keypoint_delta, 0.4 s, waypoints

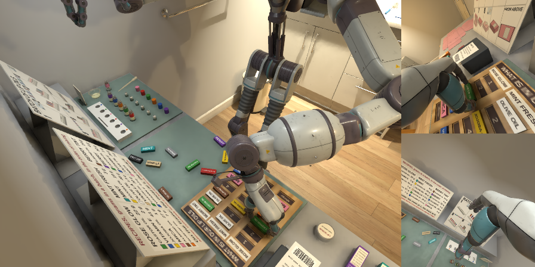R -277 235 710, 0 100 0, -71 0 -70, 119, tips 21 -13 152, 30 130 154, 6 130 155. L 152 735 328, 0 100 0, -68 0 73, 34, tips 21 -21 153, 21 -94 155, 9 -56 79. Camera 782, -3 71 70, 100 4 0

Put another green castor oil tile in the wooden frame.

R500499500500501500500500500 L500500500497500504503500497t500502500i500498500m500500500
